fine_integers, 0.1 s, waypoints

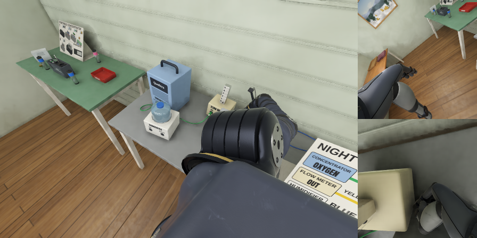R 132 -720 51, 72 50 -48, -28 -42 -86, 0, tips 21 44 80, 17 50 125, 6 44 74, -10 40 66, -22 39 59. L 427 219 468, 0 0 -100, -100 0 0, 96, tips 15 12 123, 21 -106 124, 4 -106 125, -13 -107 122, -28 -104 102. Base. Head -58 50. Camera 88 -65 737, 34 -55 -76, -85 -53 0
13227,-71996,5096,-19853,8171,-6983,0,2056,4371,8035,1675,5024,12520,590,4382,7405,-994,3997,6620,-2247,3910,5939,42736,21900,46843,-22208,22205,-28,9600,1506,1201,12308,2109,-10569,12422,400,-10624,12529,-1253,-10686,12156,-2814,-10439,10221,0,0,0,-10110,8718

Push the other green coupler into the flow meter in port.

14455,-72068,5094,-19883,8243,-7120,0,2053,4382,8033,1686,4662,12409,580,4344,7486,-995,4005,6621,-2244,3918,5939,43005,21818,46701,-22215,22215,1,9600,1506,1201,12308,2109,-10568,12423,400,-10622,12529,-1253,-10689,12155,-2814,-10439,10221,0,0,0,-10085,8712
